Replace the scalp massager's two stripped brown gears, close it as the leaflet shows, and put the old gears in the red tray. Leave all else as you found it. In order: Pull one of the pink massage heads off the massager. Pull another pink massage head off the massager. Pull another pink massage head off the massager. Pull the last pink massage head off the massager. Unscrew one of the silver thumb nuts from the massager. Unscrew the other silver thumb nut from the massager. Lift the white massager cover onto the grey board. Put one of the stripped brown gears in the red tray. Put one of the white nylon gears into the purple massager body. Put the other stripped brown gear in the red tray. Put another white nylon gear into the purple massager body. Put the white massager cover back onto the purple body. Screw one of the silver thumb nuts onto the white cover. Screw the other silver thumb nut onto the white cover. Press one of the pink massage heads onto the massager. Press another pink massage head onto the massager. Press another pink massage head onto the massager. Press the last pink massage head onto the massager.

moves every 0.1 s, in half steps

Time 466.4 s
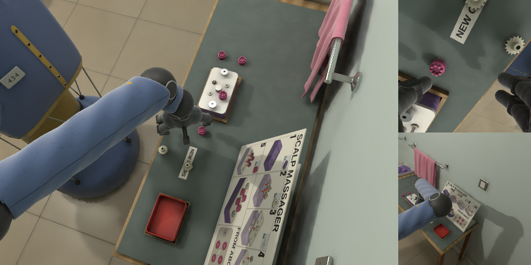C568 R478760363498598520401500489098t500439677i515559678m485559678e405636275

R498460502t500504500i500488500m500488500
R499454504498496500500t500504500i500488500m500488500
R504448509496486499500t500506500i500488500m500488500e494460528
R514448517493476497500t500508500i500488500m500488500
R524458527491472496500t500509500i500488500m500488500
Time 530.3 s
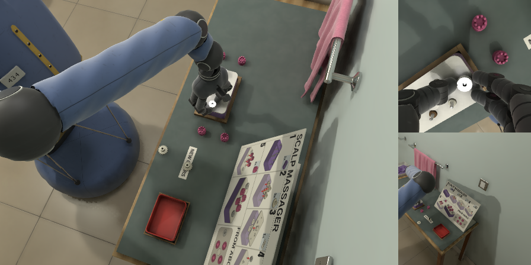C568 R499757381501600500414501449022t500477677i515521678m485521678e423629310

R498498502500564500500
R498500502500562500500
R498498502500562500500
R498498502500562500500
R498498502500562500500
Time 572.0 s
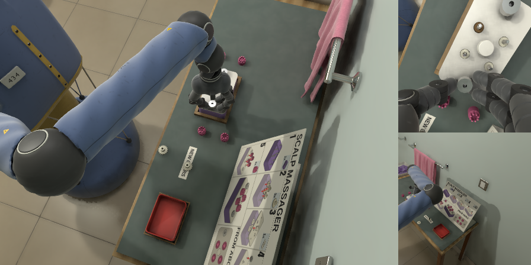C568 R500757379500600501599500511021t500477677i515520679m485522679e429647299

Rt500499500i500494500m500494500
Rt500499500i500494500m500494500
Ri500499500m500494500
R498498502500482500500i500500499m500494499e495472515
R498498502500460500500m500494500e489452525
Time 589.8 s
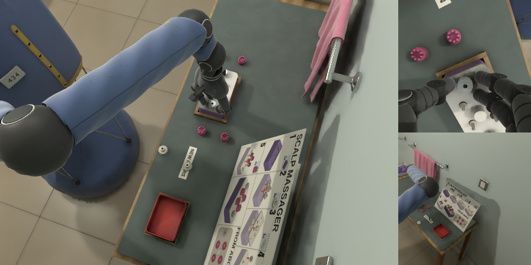C568 R500756380500600500438500579028t500474676i515524678m485524678e426638305

R498500502498602500500e513540483
R500498502498602500500
R498498502500602502500e511536485
R498498500500602500500
R500500502500600500500
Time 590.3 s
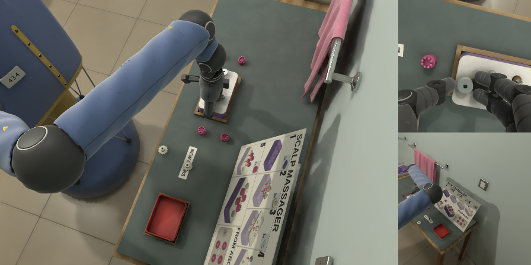C568 R500756379500600500527500596028t500474676i515524678m485524678e429647300

R499500504500602500500e512536489
R500500502500602500500
R498498502500600500500
R498498502500594500500e507524494
R498498502498578500500e499490506
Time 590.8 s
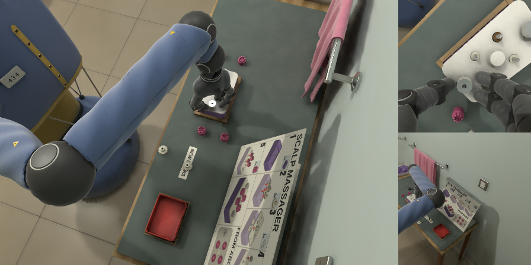C568 R500756379500600501593500537028t500474676i515524678m485524678e431655296

R498498502498558500500e493466514
R498498502500532500500
R500496502500512500500e497492503
hold
hold
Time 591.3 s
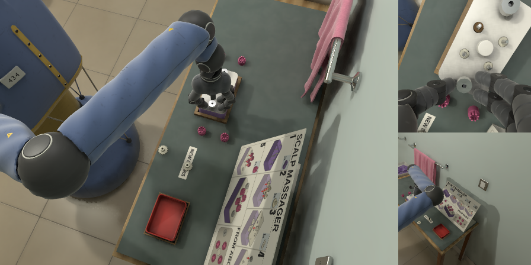C568 R500757379500600500599500510028t500474676i515524678m485524678e429650299

Rt500504500i500496500m500496500
Rt500505500
Ri500495500m500496500
Rt500499500i500495500m500495500
Rt500499500i500495500
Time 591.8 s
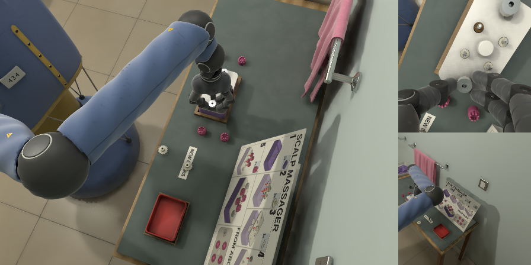C568 R500756379500600500599500510020t500477677i515519678m485520678e429650298

Ri500495500m500495500
R498498502500500500500i500495500m500495500
Ri500495500m500495500
Ri500499500m500495500
Rm500495500
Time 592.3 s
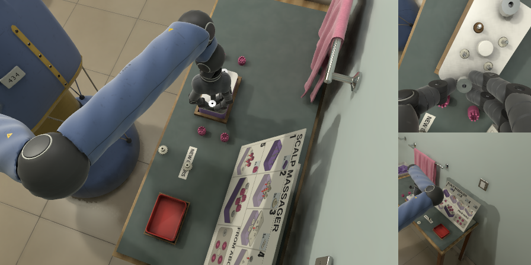C568 R500756379500600500599500510015t500476677i515514679m485513678e429650298

R498500502500496500500m500495500
R498500502500478500500t500502499i500497499m500499499e496480509
R498498502500456500500t500506498i500495498m500497498
R499496504500430500500t500509497i500492497m500495497e493470516
R499498504500408500500
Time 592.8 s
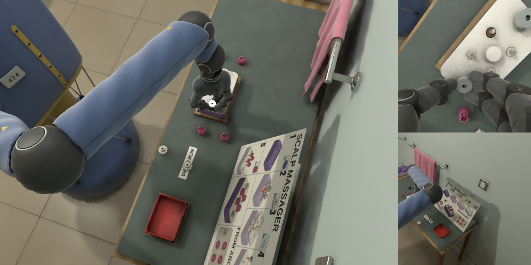C568 R500757379500600500595500532013t500478676i515515678m485511678e428645300

R498496502500400500500i500492497
R498496502500398500500m500495498e492468520
R498496502500398500500
R498498502500398500500e491464524
R498498502500398500500
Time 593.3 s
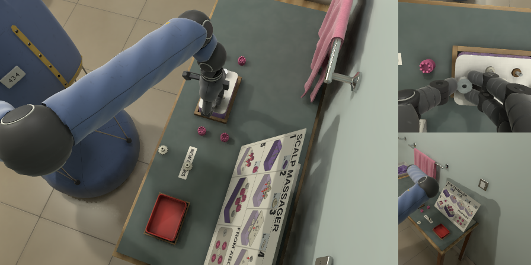C568 R500756379499600500522500597011t500479676i515514678m485510677e426635306

R498498502500400500500
R498498500500398500500e490464529
R498498500500396500500
R498496500500392498500
R498496500500392498500e487462534
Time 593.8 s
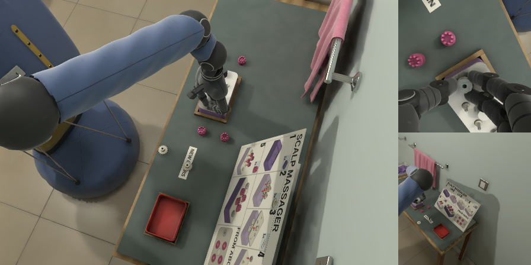C568 R500756380500600499434500575011t500479676i515514678m485511677e423625314

R498496500500394500500
R500496500500394500500e486464540
R500498498500394500500
R498498498500394500500e485464542
R500496500500394500500
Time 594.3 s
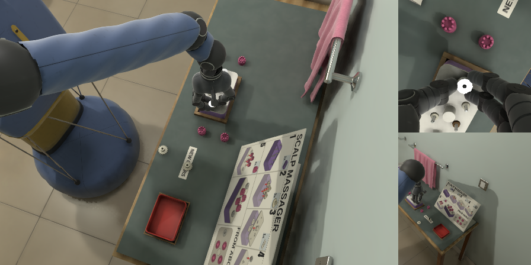C568 R500757380500600500401500487011t500479676i515513678m485511677e418615325

R500496500500392498500
R500496500502392498500e485470542
R500496500502394500500
R500496500500394500500
R500498500500394498500
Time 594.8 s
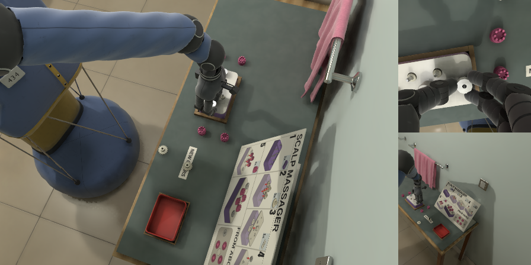C568 R499756380500600500448500415011t500479676i515513678m485511677e414606337

R500498502500394498500e487478552
R500496502500394500500
R500496502500398500500
R500496502502406500500
R500498500502416500500e501500506
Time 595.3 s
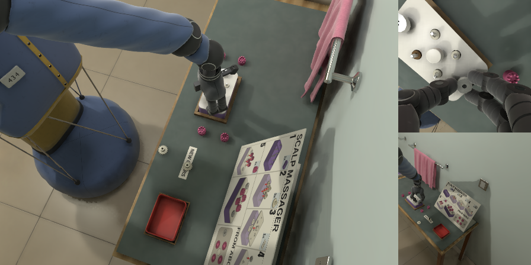C568 R499756380500600500547500411011t500479676i515513678m485511677e410601350

R500498500500430500500e509510477
R500498502500446500500e513516464
R500496502500470500500e509514467
R498494502
Rt500506498i500494498m500497499e505506487
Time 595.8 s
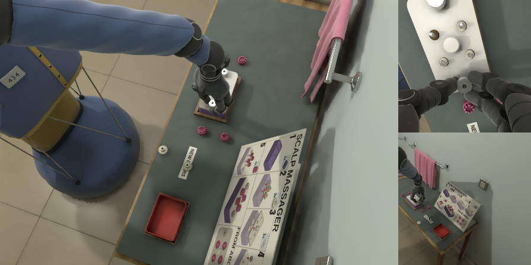C568 R500756379500600501578501437011t500479676i515513678m485510677e411602344

R499496504500500500500t500504498i500495498
hold
Rt500505499
Rm500498499
hold
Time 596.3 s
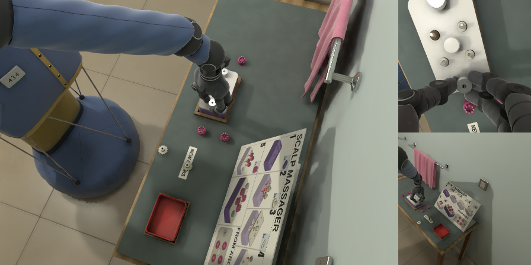C568 R500756380500600501578501437011t500478676i515513678m485511678e412603343

hold
hold
R498496500e504506491
R498494500e506508482
R498494500e507510478
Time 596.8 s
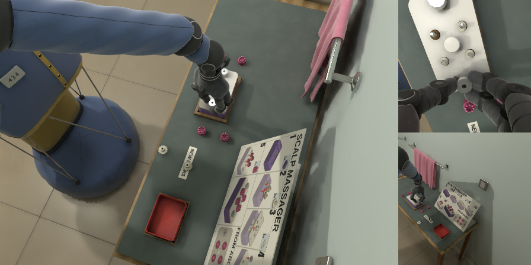C568 R499755379500600501578501437011t500478676i515513678m485511678e412603341

R500494502e508512480
hold
R498496502
hold
hold
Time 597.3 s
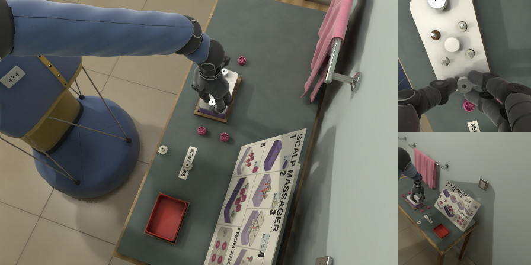C568 R499755379500600501578501437011t500478676i515513678m485511678e412604339

R498494500e506506489
R500488500e504508481
R500482502e504508479
R498480502
R498482502e500502490
